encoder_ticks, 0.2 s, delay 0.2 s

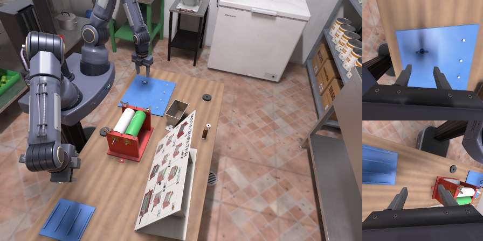R joints 10 35 -56 76 23 91 -83, 354 -492 205, -15 40 -91, -31 85 42, 72. L joints -3 20 -5 134 -38 31 -65, 313 220 96, 0 0 -100, 99 -12 0, 52. Torso joints 545. Base. Camera 766 -819 933, -13 67 -73, 96 27 8
2164,2446,1408,2911,2306,3078,1107,72,2019,2278,1992,3575,1617,2396,1306,52,545,0,0,2048

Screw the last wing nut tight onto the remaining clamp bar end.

2164,2446,1408,2911,2306,3078,1107,72,2042,2377,1897,3574,1538,2263,1394,52,545,0,0,2048
